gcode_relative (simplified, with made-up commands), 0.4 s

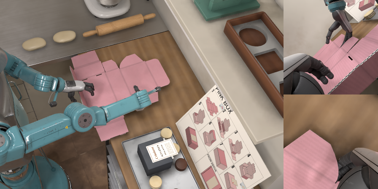R 636 0 958, 14 92 -38, -5 -37 -93, 50, tips 15 14 125, 21 79 126, 4 79 125. L 402 63 964, 26 0 -96, -96 0 -26, 70, tips 15 -4 124, 22 -89 125, 4 -89 125. Base. Camera 242 -851 2353, 25 50 -83, 93 -37 6

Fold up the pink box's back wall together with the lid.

T1 G91 G1 X0.0 Y0.0 Z0.0 A0.0 B0.0 C0.0 S52.7
T2 G91 G1 X13.3 Y1.5 Z-6.7 A0.0 B0.0 C0.0 S70.0
